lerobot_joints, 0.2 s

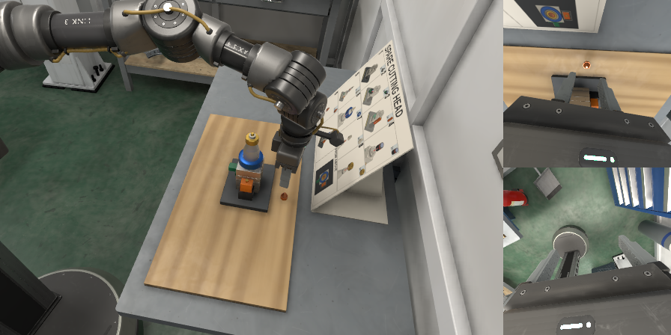R joints -33 138 46 113 -74 36 150, 454 -358 307, 0 0 -100, 0 -100 0, 110. L joints 101 25 -127 43 -74 30 -70, 664 412 104, 0 0 -100, 0 -100 0, 42. Torso joints 768. Camera 741 -115 719, -20 63 -75, 94 35 5
{"right_j1.pos": -32.6, "right_j2.pos": 138.0, "right_j3.pos": 45.7, "right_j4.pos": 113.1, "right_j5.pos": -74.2, "right_j6.pos": 35.9, "right_j7.pos": 149.8, "right_grip.pos": 100, "left_j1.pos": 100.6, "left_j2.pos": 24.8, "left_j3.pos": -126.8, "left_j4.pos": 43.4, "left_j5.pos": -74.1, "left_j6.pos": 30.0, "left_j7.pos": -70.1, "left_grip.pos": 38, "t1.pos": 768.1}

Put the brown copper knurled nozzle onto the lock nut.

{"right_j1.pos": -32.6, "right_j2.pos": 137.9, "right_j3.pos": 45.7, "right_j4.pos": 113.1, "right_j5.pos": -74.2, "right_j6.pos": 35.9, "right_j7.pos": 149.8, "right_grip.pos": 100, "left_j1.pos": 96.1, "left_j2.pos": 24.8, "left_j3.pos": -125.5, "left_j4.pos": 42.2, "left_j5.pos": -70.5, "left_j6.pos": 27.6, "left_j7.pos": -67.5, "left_grip.pos": 38, "t1.pos": 768.2}
